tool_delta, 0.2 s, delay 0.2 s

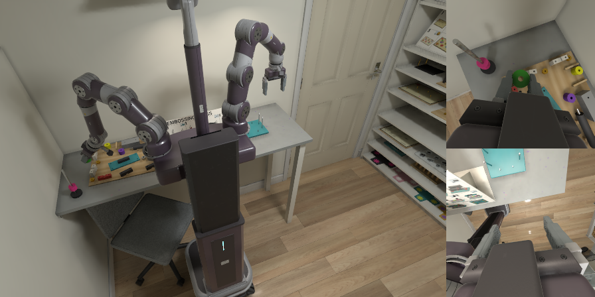R 232 707 1295, 0 100 0, 94 0 34, 94. L -772 926 1060, -62 77 17, 25 -1 97, 34. Base. Camera 1094, -3 65 76, 100 5 0

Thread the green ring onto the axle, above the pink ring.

R500500500500500500500 L534441477506500494466 B500500500
